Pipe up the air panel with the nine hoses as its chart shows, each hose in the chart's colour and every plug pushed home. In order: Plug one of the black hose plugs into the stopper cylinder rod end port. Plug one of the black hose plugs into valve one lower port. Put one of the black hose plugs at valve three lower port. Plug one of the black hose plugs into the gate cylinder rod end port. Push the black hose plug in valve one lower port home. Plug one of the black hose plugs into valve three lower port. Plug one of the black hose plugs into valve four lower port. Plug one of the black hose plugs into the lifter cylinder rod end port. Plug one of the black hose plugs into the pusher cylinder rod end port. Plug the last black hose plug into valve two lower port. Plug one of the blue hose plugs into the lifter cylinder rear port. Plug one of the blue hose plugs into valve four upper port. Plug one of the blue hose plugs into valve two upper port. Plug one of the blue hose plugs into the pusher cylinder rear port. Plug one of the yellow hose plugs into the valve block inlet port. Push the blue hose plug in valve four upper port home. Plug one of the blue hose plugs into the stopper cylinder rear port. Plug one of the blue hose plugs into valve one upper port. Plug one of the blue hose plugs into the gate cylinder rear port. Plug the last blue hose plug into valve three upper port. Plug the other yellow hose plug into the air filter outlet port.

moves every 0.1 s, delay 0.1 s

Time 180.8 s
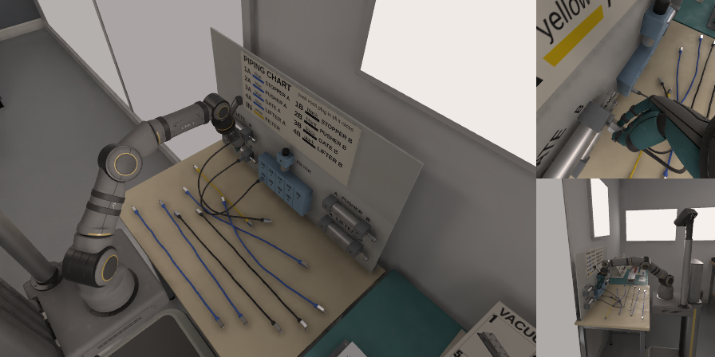C549 R472716487488571569551564443006t515530604i519550605m501548605e408666413

hold
hold
R499499498
R498499496
R497499495
R497499496
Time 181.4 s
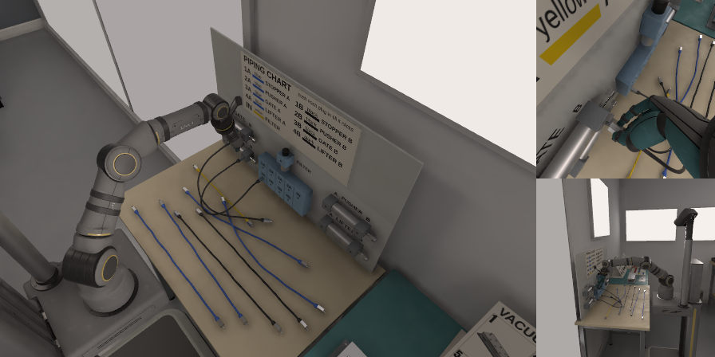C549 R472716487488571569551564443006t515530604i519550605m501548605e407666412

hold
R501500500
R503500501
R504500502
R504500502
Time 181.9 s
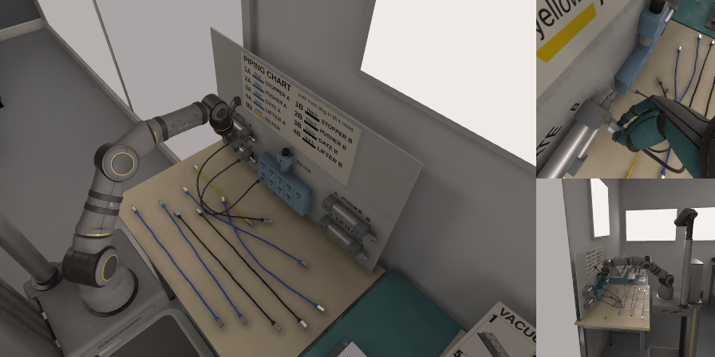C549 R472716486488571569551564443006t515530604i519550605m501548605e407665412

R504499502
R504499502
R504499503
R504499503
R504499503
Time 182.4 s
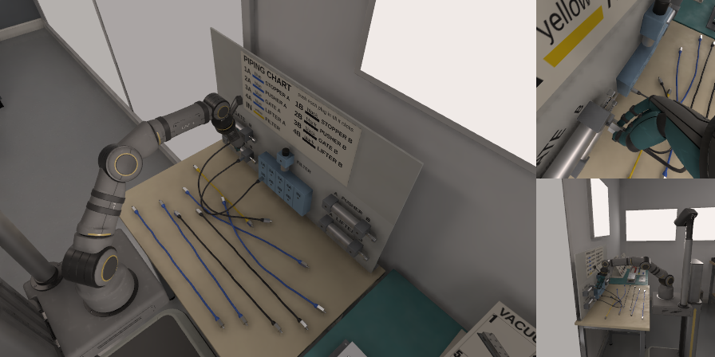C549 R473716487488571569551564443006t515530604i519550605m501548605e409667413

R504499503
R505499503
R505499504
R505499505
R505499505
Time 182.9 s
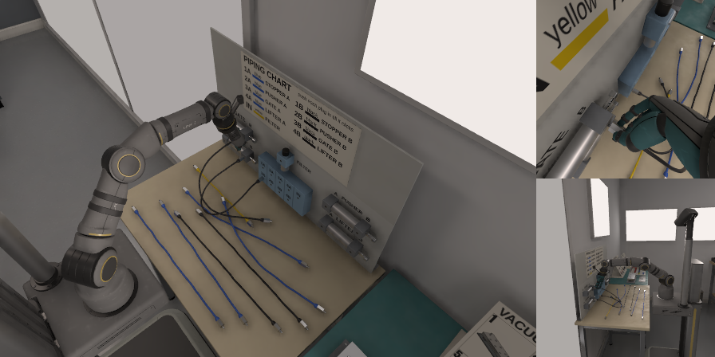C549 R473716488487572569551564443006t514531604i519550605m501548605e410668413

R506499505
R506499505
R506499505
R506499505
R506499506
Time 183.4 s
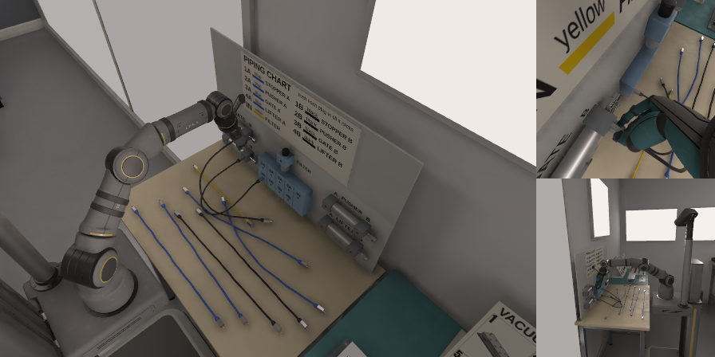C549 R475716489487572569551564442006t513531604i518551605m501549605e412670414

R507499506
R507499507
hold
hold
hold
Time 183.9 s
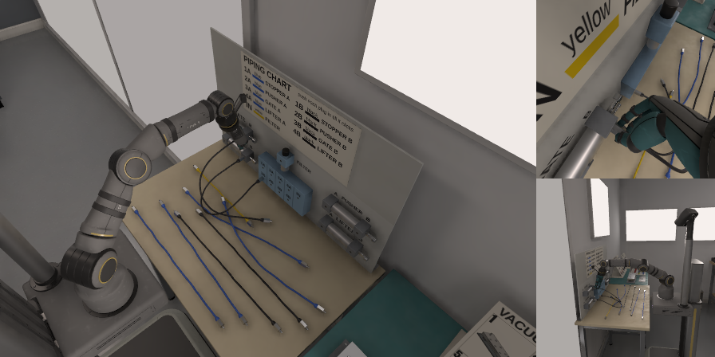C549 R475716489487572568550564442006t510531603i518551606m500550606e413672415

hold
R503499503
R502500501
R501500500
R500500499
R499500498
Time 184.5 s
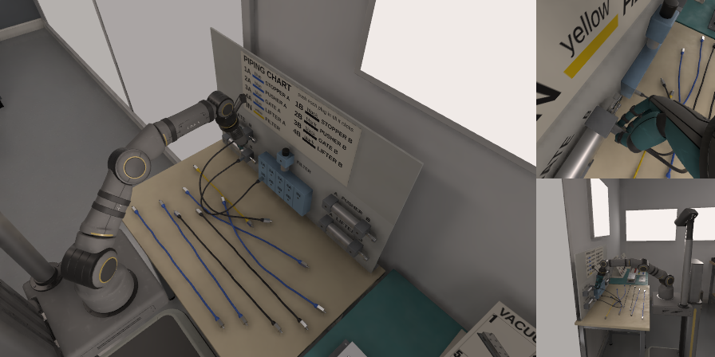C549 R475716489488571569551564442006t511531603i518551606m501550606e412670414

R498500498
hold
R499500498t505532482
hold
hold
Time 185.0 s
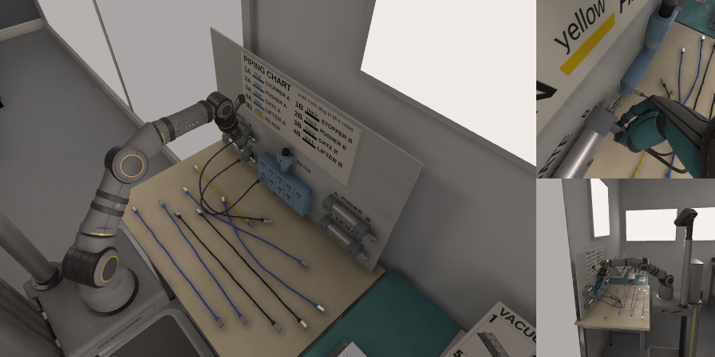C549 R475716489488571569551564443006t512531604i519551606m501549606e411669414

hold
R499500498
R498500497
R497500497
R497500496
hold
Rt503533482
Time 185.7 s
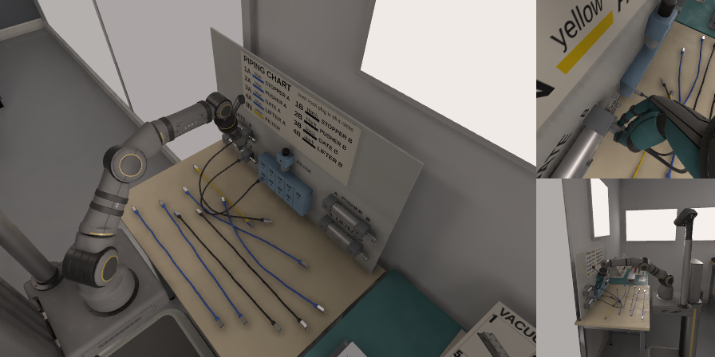C549 R474716489488571569551564443006t513531604i519551606m501549606e410668413

hold
hold
R497499496
R496499496
R496499496
hold
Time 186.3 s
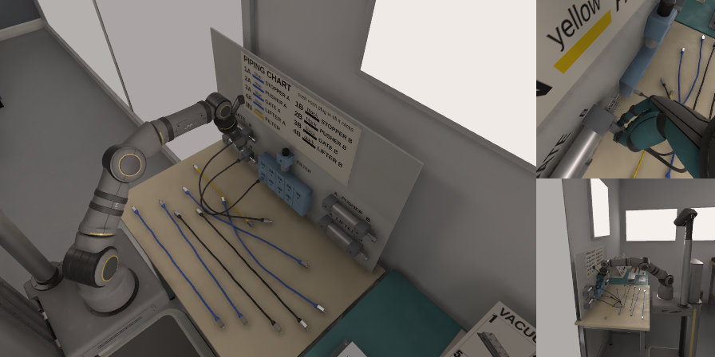C549 R474716489488571569551564443006t513531604i519551606m501549606e409668413

Rt502533481m503486493
hold
hold
R497499496
R496499495
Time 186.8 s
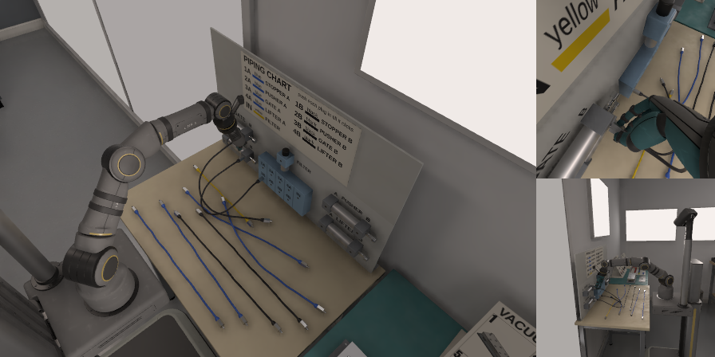C549 R474716488488571569551564443006t512531604i519551606m501550606e409667413

R495499494
R494499494
R496499496
R498499497
R500499499t508531483i497478490m503483492
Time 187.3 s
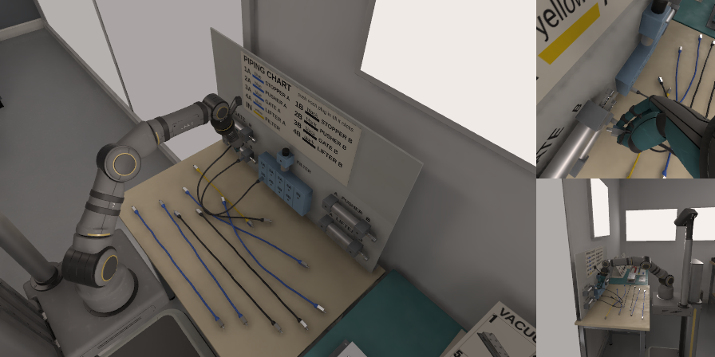C549 R472716487488571569551564443005t506532603i519548605m501551607e407666412

R502499500
R503500501t514523490i498484493m503487494
R504500502t514520492i498487494m504490495
R504499502
R504499502i499487494m502490495
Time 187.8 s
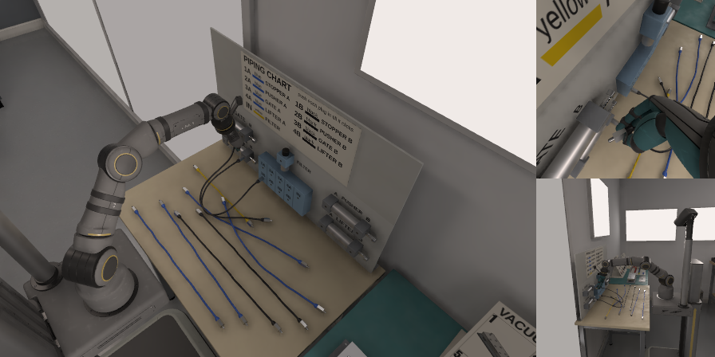C549 R473716487488571569551564443000t500537600i519543604m503547606e408666412

R504500502t515520492m500489495
R504499502
R503499502m501489495
R503499502t514518493
R503499503
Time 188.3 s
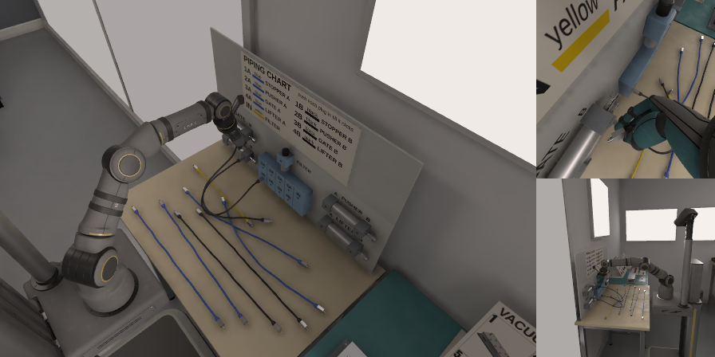C549 R474716488488571569551564443000t501541600i520542604m504546606e410668413

R503499503m500490495
R503499503
R503499502
R503499502
R503499502
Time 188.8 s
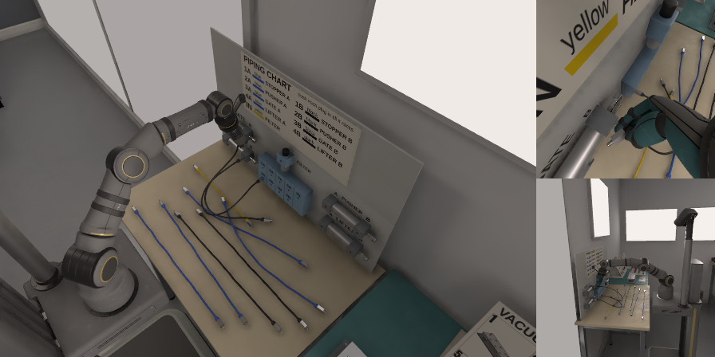C549 R475716490488571569551564443000t501543599i519539603m504544605e411670414

R503499502
R504499502
R504499502
R505499502t514517492i497489494m500491495
Rt515520489i497487492m501490494
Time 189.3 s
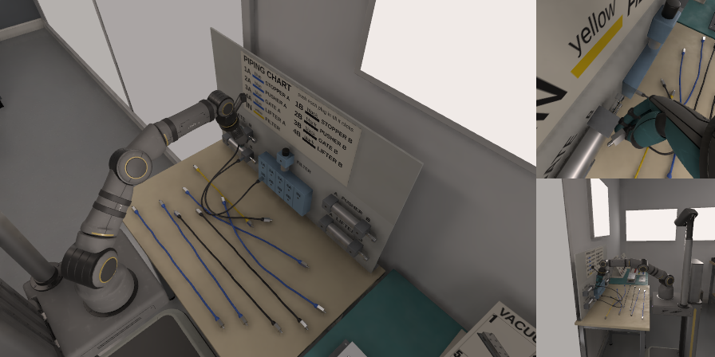C549 R475716490487571569551564443000t501543599i519539603m504544605e413671415

Rt515522487i497485491m501488494
hold
hold
Rt515516491i499489493
Rt514510496i499493496m499492496
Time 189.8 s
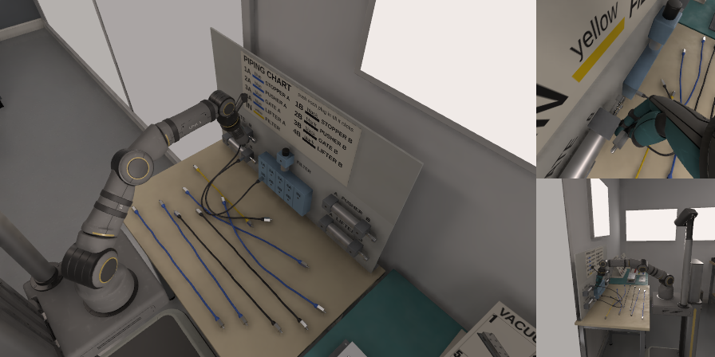C549 R476716490488571569551564442000t501550596i517534601m505542604e414672415

Rt514508497i499494497m499493496
hold
Rt514510496i499493496
Rt514511495i499492495m499492496
Rt515512495
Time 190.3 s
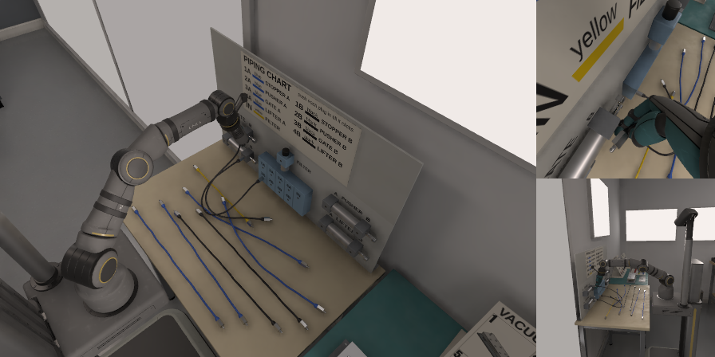C549 R476716490488571569551564443000t500549596i517535601m505541604e414672415

Rt515513493i499491494
hold
Rt515514492i499489493m499491495
R501499501
R499500499t515515492
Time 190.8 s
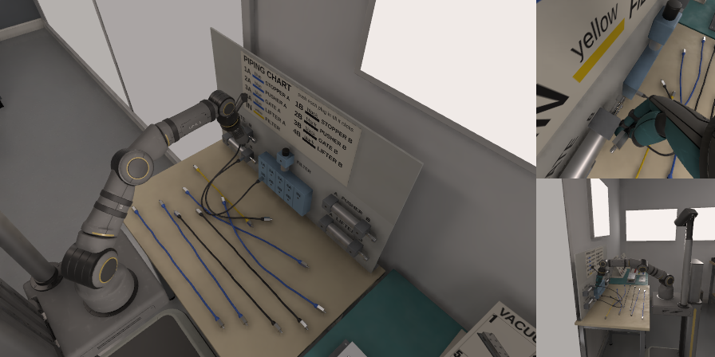C549 R476716490488571569551564443000t500549596i517534601m504541604e414672415

R498500498
R497500497t516513494i499491495
R497500496t516512495i499493496m501492496
R498500495
R498499496m501492496
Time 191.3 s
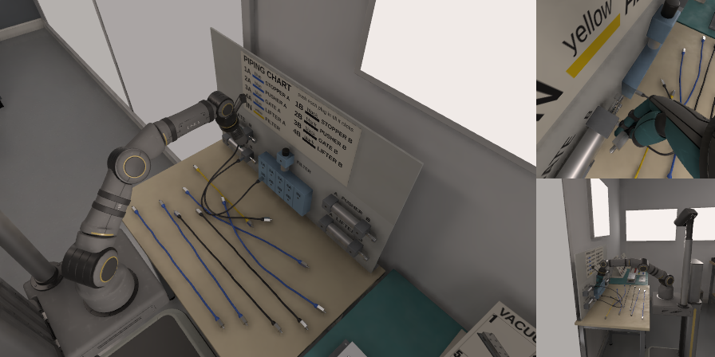C549 R475716490488571569551564443000t499549596i517533601m503541604e412670414

hold
hold
hold
hold
R499500498
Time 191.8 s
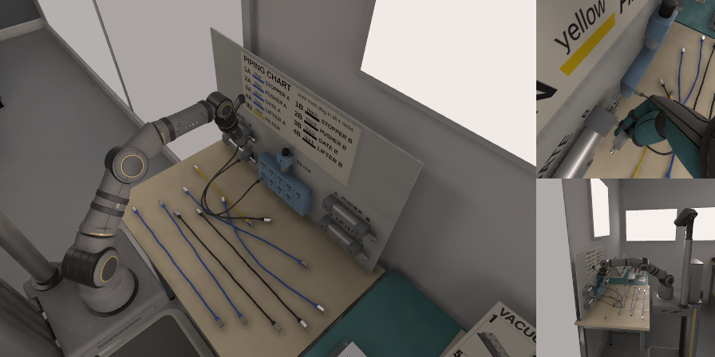C549 R475716489488571569551564443000t500549596i517534601m505541604e411669414

R496500496
R491500492
R485499490
R478500488499500500500
R473502487497499499500
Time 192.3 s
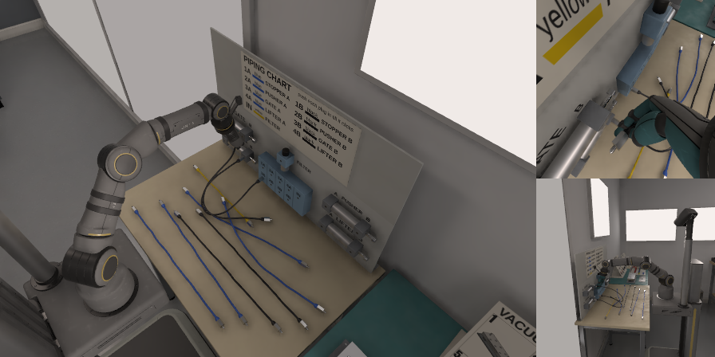C549 R470716486488571569551564443000t500549596i517534601m505541604e406664411

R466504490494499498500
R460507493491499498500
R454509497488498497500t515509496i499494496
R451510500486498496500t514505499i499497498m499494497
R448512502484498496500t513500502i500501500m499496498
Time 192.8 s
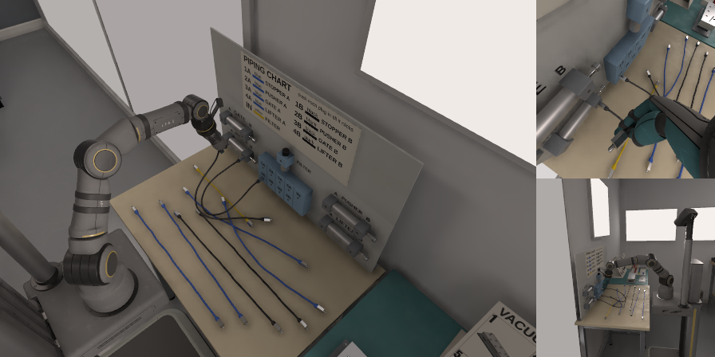C549 R456718484489578562554557438000t500549596i517534601m505541604e397660409

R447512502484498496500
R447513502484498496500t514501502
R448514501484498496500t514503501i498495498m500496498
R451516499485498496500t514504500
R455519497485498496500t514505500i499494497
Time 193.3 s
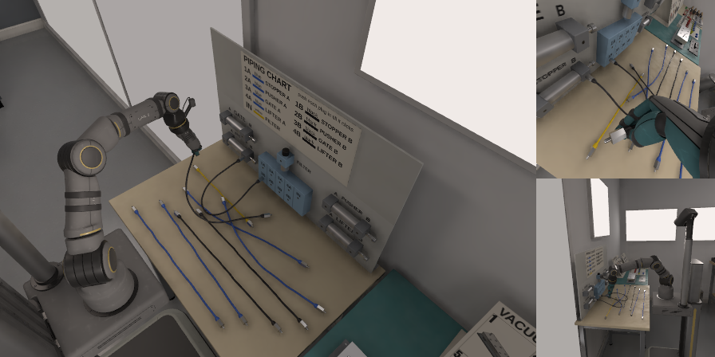C549 R435724484493590543559539429000t499547597i517538603m504541604e386662411

R461524494486498496500i500493497e476514508
R466528491487498496500t514502501i501495498
R471531488488498497500
R474533487489499497500t514503501
R474533486489499497500
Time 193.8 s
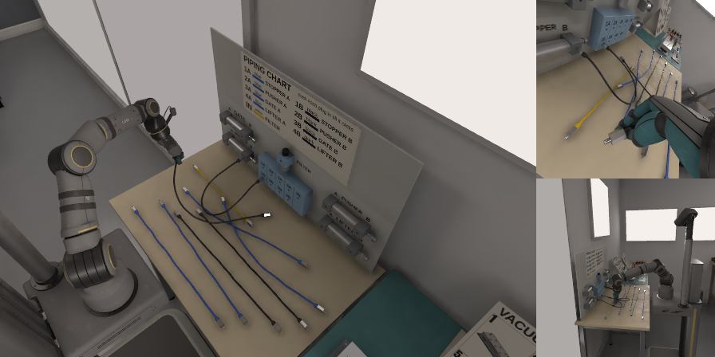C549 R420735480497597526562522425000t499547597i518537603m504540604e377667414

R474534485489499497500
R476532486490498497500
R479531488491498498500t514505500m500496498
R485527491493499498500i499495497
R489523493495500499500t514506499i499494497m500495497
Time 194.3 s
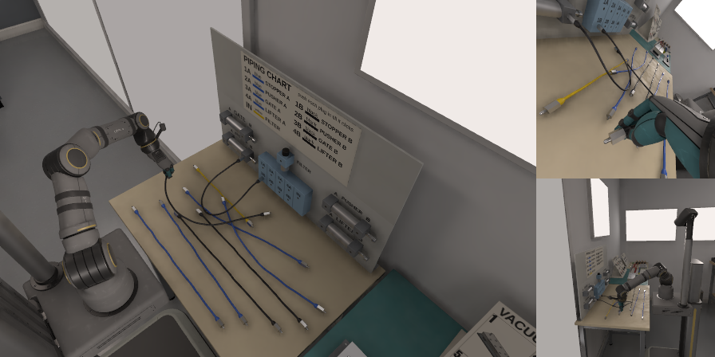C549 R410749474502599511565508424000t499547598i518537603m504541605e370674417

R494520496t514507499
R498518497t514507498i498494497
R500516499t515508498
R501515499m500494497
R501513499t515509497i498493496
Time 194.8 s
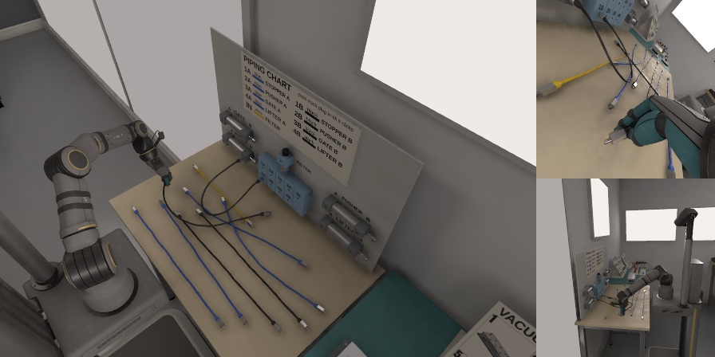C549 R408757473502600509564505424000t499547597i518536602m504541604e369677419

R501512499
R501509499t515510496i498492496m500493496
R501506499t513510496i499492496
Rt513505499i500497498m500497497
Rt511494504i500507501m500504499
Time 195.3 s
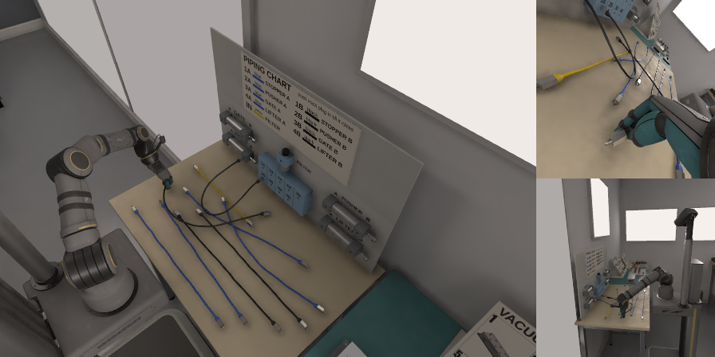C549 R409760473502600509564505424000t498547597i517535602m503540604e369679419

Rt511484507i501514503m500509501
R500500500t514481508i500514503m500510502
Rt516479508i500510502m500511502
Rt509488504i500504501m500505500
Rt504497501m500501500
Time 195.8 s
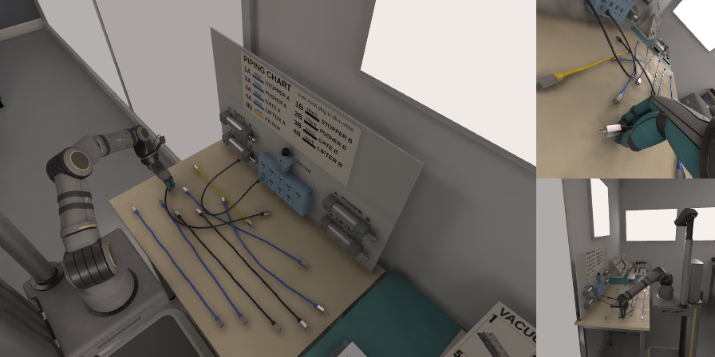C549 R408761473502600509564505424011t512528605i518551605m503551605e369679419

Rt501499500i500502500m500501500
Rt501497500i500504500m500503500
hold
Ri500502500
hold
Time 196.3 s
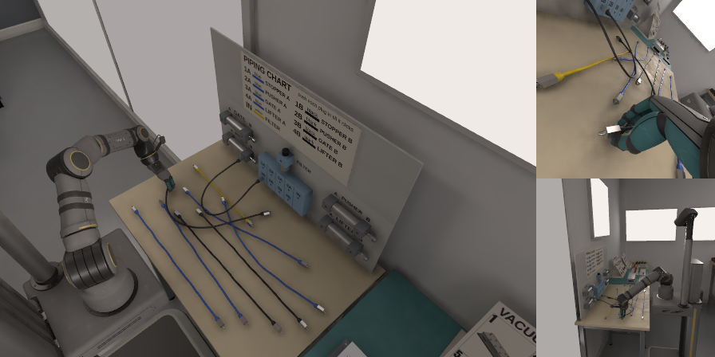C549 R408761473502600509564506424016t513525605i518554605m503554605e369679419

hold
Rt500498500i500502500m500502500
Rt500495500i500505500m500505500
Rt500495500
hold
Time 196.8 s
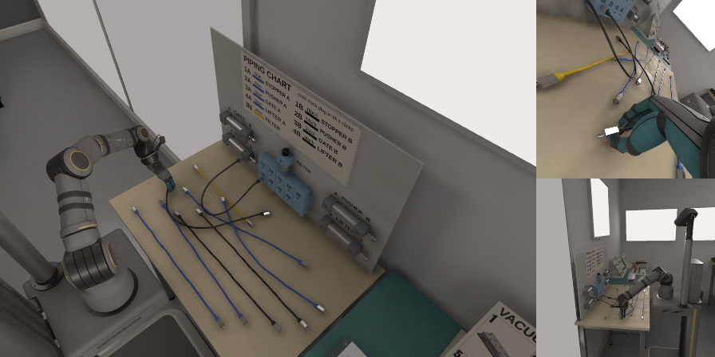C549 R408761473502600509564506424025t512521605i518558605m503558605e369679419

hold
hold
hold
hold
hold
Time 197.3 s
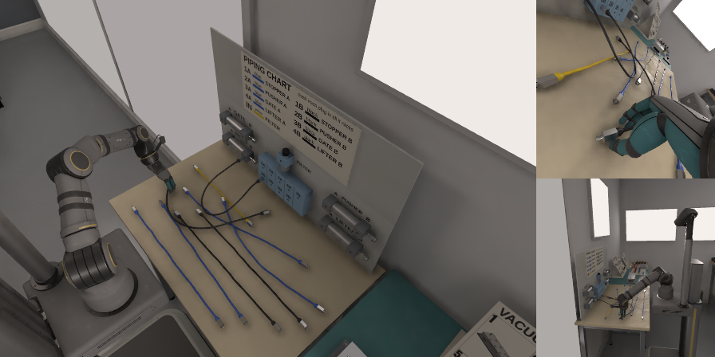C549 R408761473502600509564506424027t512519605i518559605m503559605e369679419

hold
hold
hold
hold
hold
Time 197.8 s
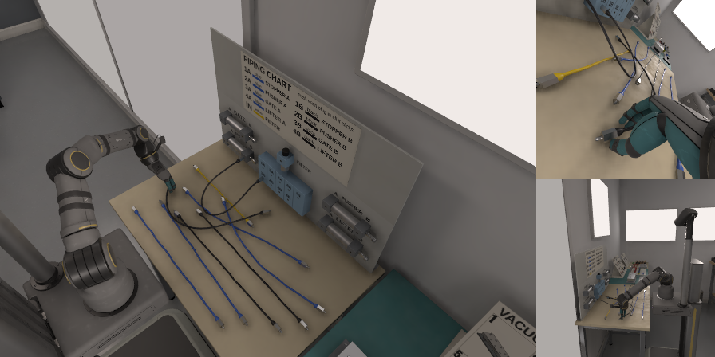C549 R408761473502600509564506424027t512519605i518559605m503559605e369679419

hold
hold
hold
hold
hold
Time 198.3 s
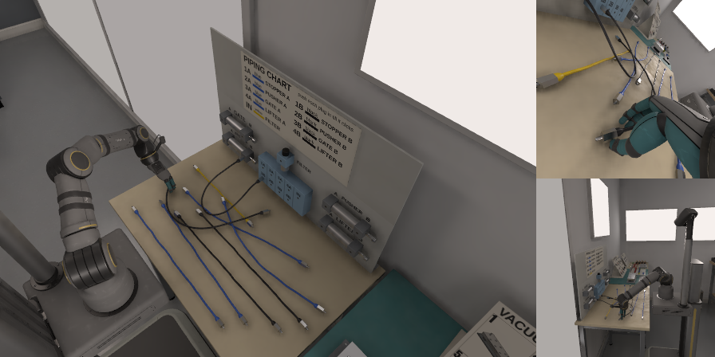C549 R408761473502600509564506424027t512519605i518559605m503559605e369679419

R501499500500497500500
R502499500500494500500
R502499501499490500500
R503500502499485500500
R503500502499482501500
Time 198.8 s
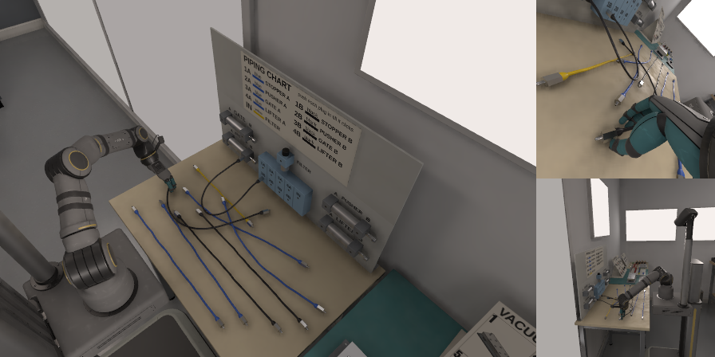C549 R409760473501600508570505428027t512519605i518559605m503559605e369678419

R504500502499479501500
R503499503499478501500
R503499503499478500500
R502499503499479500500
R502499503499479500500
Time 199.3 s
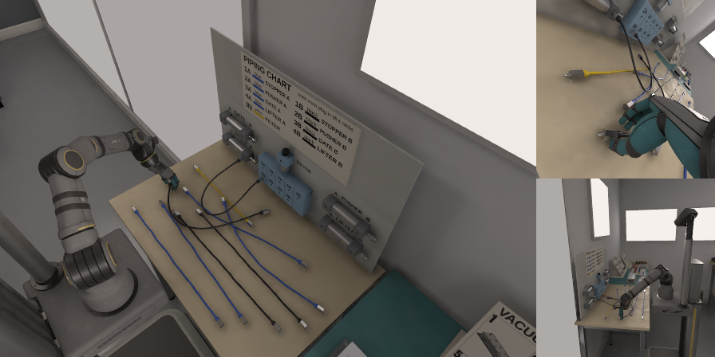C549 R410761475498600507588505454027t512519605i518559605m503559605e367674416

R502499503499479501500
R502499503499478501500
R502500503499478501500
R501499504499478500500
R501500504499479500500
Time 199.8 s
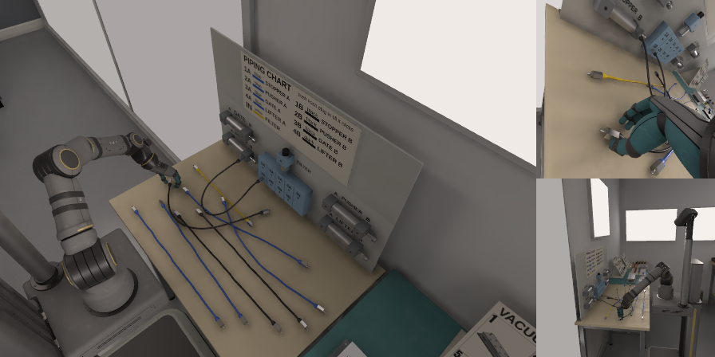C549 R410760476496600504598505482027t512519605i518559605m503559605e367670413

R500499504499480500500
R500500503499484501500
R500499502500488501500
hold
R501499500500497500500
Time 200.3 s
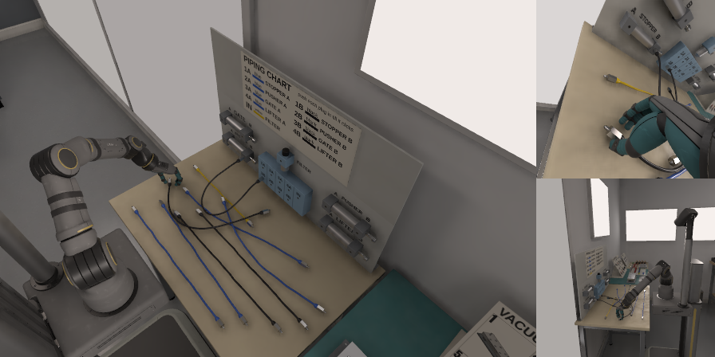C549 R410760478494600502600506503027t512519605i518559605m503559605e367668411

hold
hold
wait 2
R500500500500498500500
R500501500500497500500
R499502501500495500500
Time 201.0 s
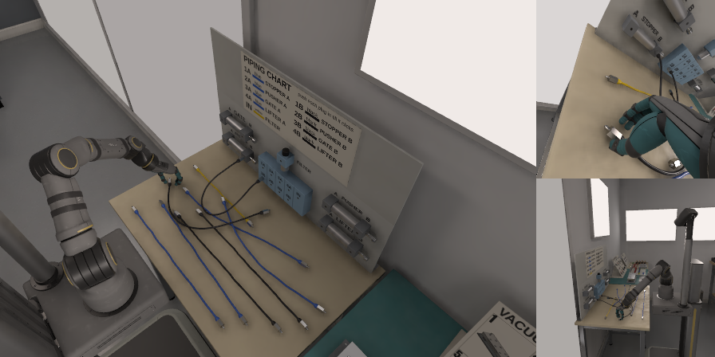C549 R410760478495600501600505505027t512519605i518559605m503559605e367668411

R498502501500495500500
R498502501500496500500
hold
R500501500
hold
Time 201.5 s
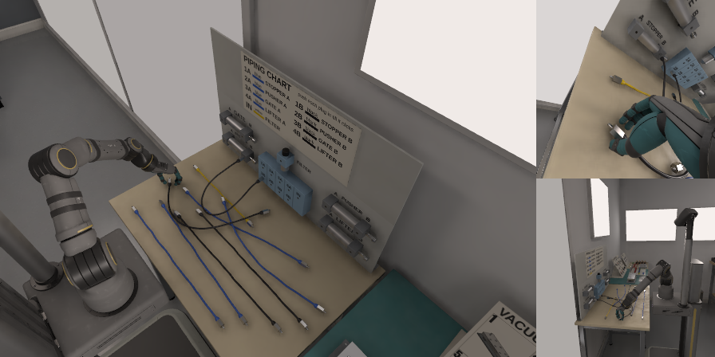C549 R409761478495600501599505510027t512519605i518559605m503559605e367667411

Rt500505500i500497500m500497500
Rt500507500i500495500m500495500
hold
R501501500500499501500t500506500i500494500m500495500
Rt500506500i500494500m500495500
Rt500505500i500494500m500495500
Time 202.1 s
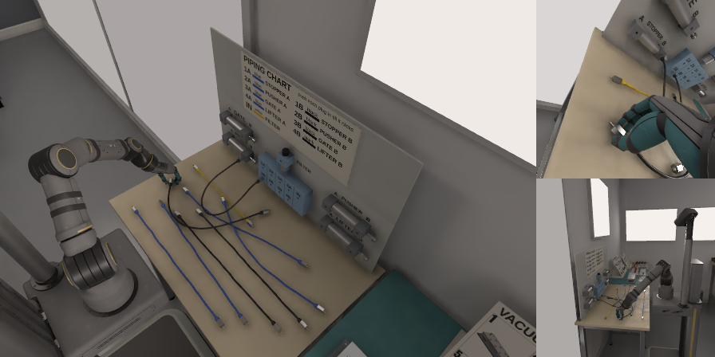C549 R409761478495600501599505511014t513527605i518555606m503553605e367667411

Rt500501500i500493500m500495500
Rt500505498i500496498m500499499
Rt501511496i499494497m501498498
Rt502516494i499492496m501497498
hold
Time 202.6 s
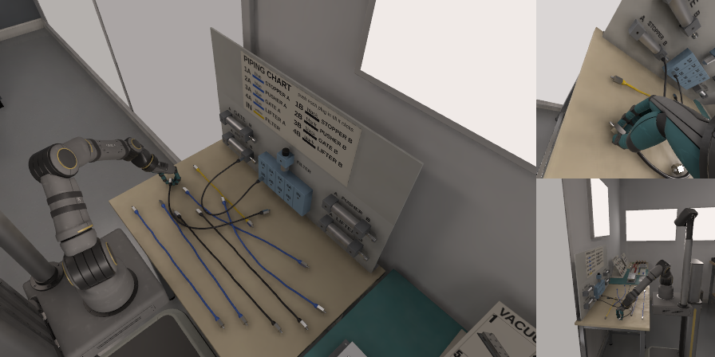C549 R409761478494600501599505511010t513529604i518552605m504551605e367667411

hold
R501500499
R501499499
R501497499
R501496500
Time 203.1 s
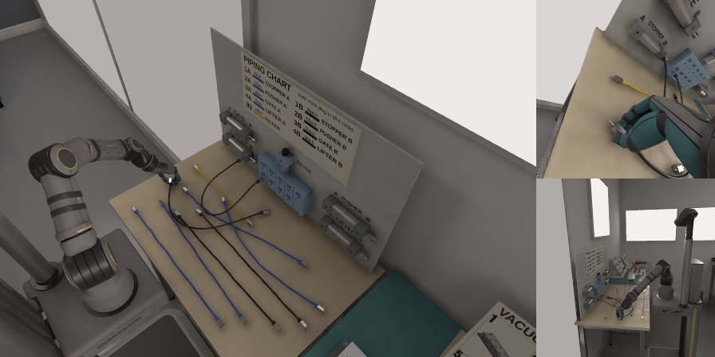C549 R409761478494600501599506511009t513529604i518552605m504551605e367667411

R501494500
R501494500
R501493500
R501493499
R501491499
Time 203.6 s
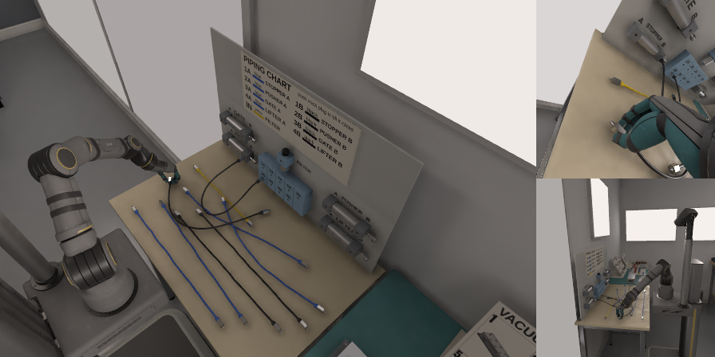C549 R409759478494600501599506511009t513529604i518552605m504551605e368666410

R501490499
R501491500m500495498
R501492500
hold
hold
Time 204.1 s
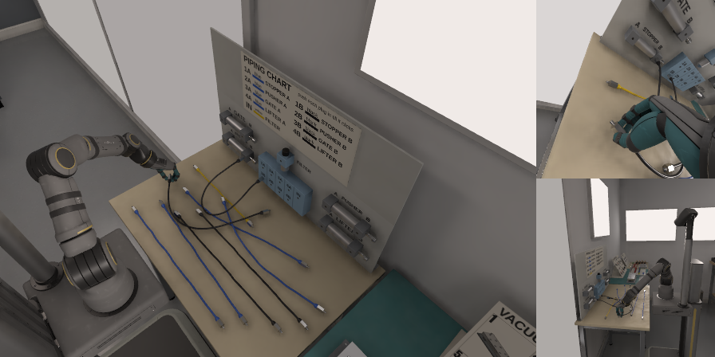C549 R409756478494600501599506511009t513530604i518552605m504551605e368664409

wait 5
R501500500
hold
hold
R502495500501501500500t501514495i500491497
R502489500501502501500t501515495i500490497m500494497
R503478500502503501500
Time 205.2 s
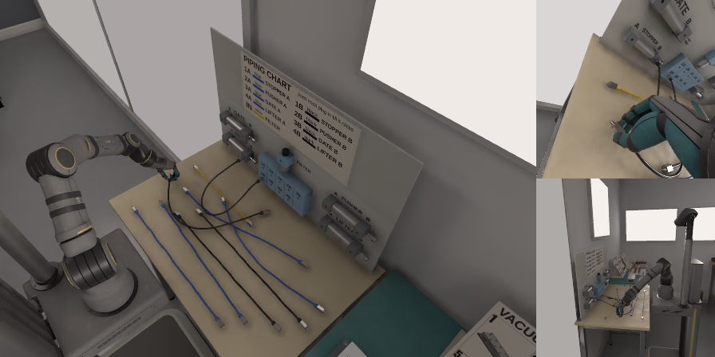C549 R409754478494600502599506510008t513530604i518551605m504551605e368664408

R504468500503504502500
R506458500503506503500
R509452499504507504500
R514451499506509505500
R518453499507511506500
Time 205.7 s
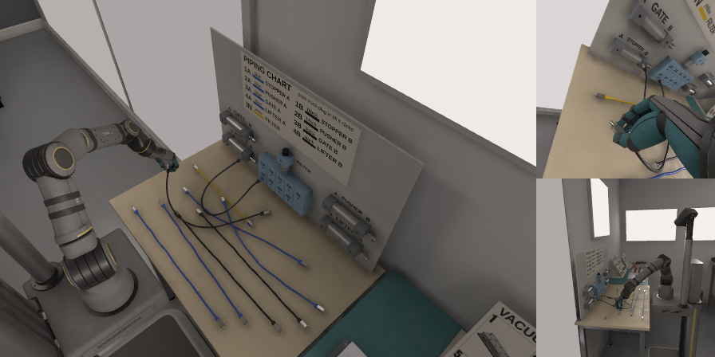C549 R411741479491599506600509504008t513530604i518551605m504551605e371659404

R524458498508514507500
R528463497509516508500
R531466495510517509500
R533467495511518509500
R534468495511519509500
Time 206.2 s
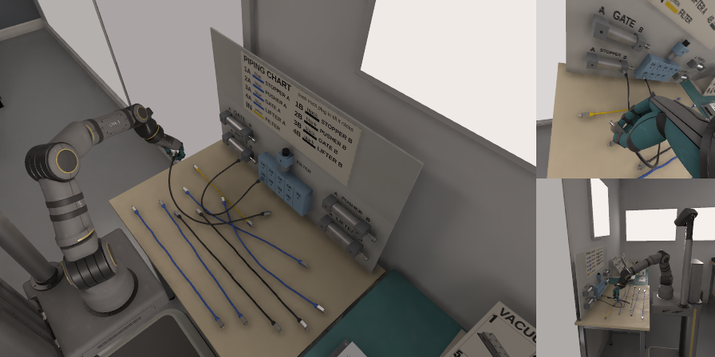C549 R421723478483596523596521483008t513530604i518551605m504551605e379652398

R535470496512519509500
R538475496512519509500
R540481497512519509500
R541487498511519510500
R542492500511519510500
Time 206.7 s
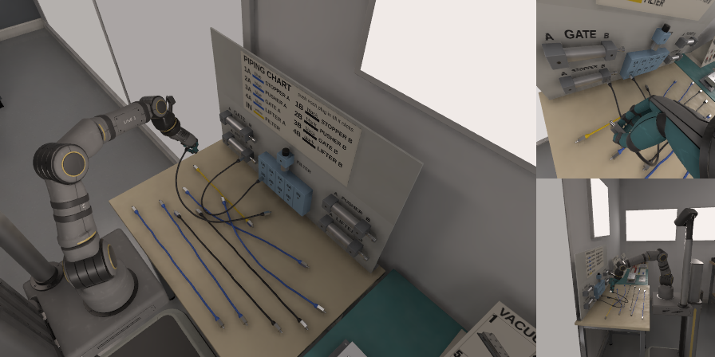C549 R434714478480589541587536465008t513530604i518551605m504551605e385650396

R543495500512519509500
R542496500512519509500
R542497501512518509500
R541499503511517509500
R540503506510515507500
